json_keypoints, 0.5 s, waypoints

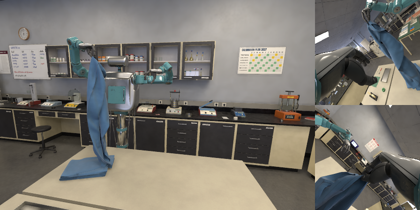R 487 -3 939, 15 48 -87, 1 88 48, 0, tips 14 36 125, 21 47 125, 2 47 126. L 352 407 759, 32 -35 -88, -59 65 -48, 51, tips 15 -14 125, 21 -80 125, 4 -80 125. Base. Camera 1601 683 778, -97 -15 -18, -16 99 1
{"right": {"points": [468.4, -60.2, 1043.0, 486.6, -11.9, 934.2, 486.7, 5.6, 943.9], "thumb": [13.7, 36.4, 125.1], "index": [20.9, 47.3, 124.6], "middle": [2.2, 47.1, 125.7]}, "left": {"points": [313.8, 449.3, 864.3, 331.4, 430.1, 741.9, 373.2, 383.5, 775.9], "thumb": [15.1, -13.9, 124.7], "index": [20.7, -80.2, 125.3], "middle": [4.0, -80.2, 125.3]}, "base": [0.0, 0.0, 0.000]}

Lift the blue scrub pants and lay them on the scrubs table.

{"right": {"points": [468.3, -60.8, 1052.8, 486.5, -13.2, 943.7, 486.7, 4.4, 953.2], "thumb": [18.5, 67.4, 111.4], "index": [18.7, 28.5, 115.4], "middle": [5.5, 37.1, 119.8]}, "left": {"points": [313.5, 449.6, 873.8, 331.1, 430.4, 751.4, 372.8, 383.8, 785.4], "thumb": [15.2, -13.7, 124.7], "index": [20.7, -80.4, 125.3], "middle": [4.0, -80.3, 125.3]}, "base": [-0.2, -0.3, 0.000]}
